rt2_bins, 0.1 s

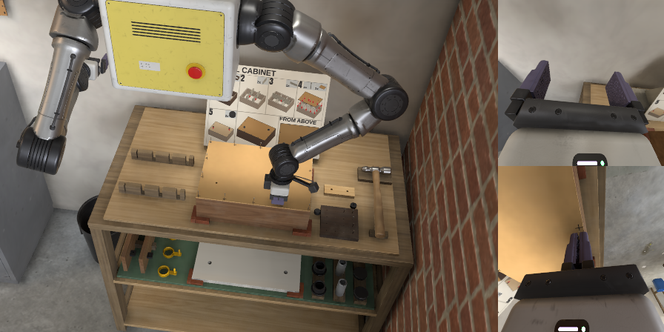R -38 -302 155, 0 0 -100, -100 0 0, 2. L 249 342 392, 97 5 -22, 3 -100 -8, 94. Base. Camera -1106 -267 1416, 69 4 -73, 11 -99 5

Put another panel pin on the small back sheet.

0 128 128 127 128 128 128 255 128 128 128 128 128 128 0 128 128 128
